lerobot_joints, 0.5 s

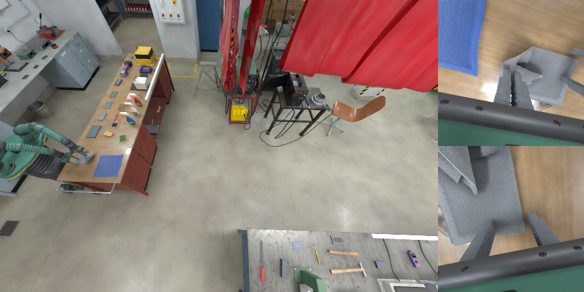R joints -27 46 -1 106 -8 21 29, 484 -8 81, 15 1 -99, 8 -100 0, 60. L joints -1 61 25 57 -18 64 -63, 628 42 171, 0 -10 -99, -100 -9 1, 5. Torso joints 697. Base. Camera 2165 -641 1745, 0 48 -88, 100 3 2
{"right_j1.pos": -26.7, "right_j2.pos": 45.5, "right_j3.pos": -0.8, "right_j4.pos": 106.1, "right_j5.pos": -7.9, "right_j6.pos": 20.6, "right_j7.pos": 29.0, "right_grip.pos": 54, "left_j1.pos": -1.3, "left_j2.pos": 61.1, "left_j3.pos": 25.2, "left_j4.pos": 56.7, "left_j5.pos": -18.3, "left_j6.pos": 64.0, "left_j7.pos": -62.9, "left_grip.pos": 4, "t1.pos": 697.5, "forward.pos": 0.0, "left.pos": 0.0, "turn_left.pos": 0.0}

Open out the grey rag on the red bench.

{"right_j1.pos": -26.5, "right_j2.pos": 45.6, "right_j3.pos": -0.7, "right_j4.pos": 105.9, "right_j5.pos": -7.9, "right_j6.pos": 20.9, "right_j7.pos": 28.8, "right_grip.pos": 25, "left_j1.pos": -1.3, "left_j2.pos": 61.1, "left_j3.pos": 25.2, "left_j4.pos": 56.7, "left_j5.pos": -18.3, "left_j6.pos": 64.0, "left_j7.pos": -63.0, "left_grip.pos": 1, "t1.pos": 697.4, "forward.pos": 0.0, "left.pos": 0.0, "turn_left.pos": 0.0}
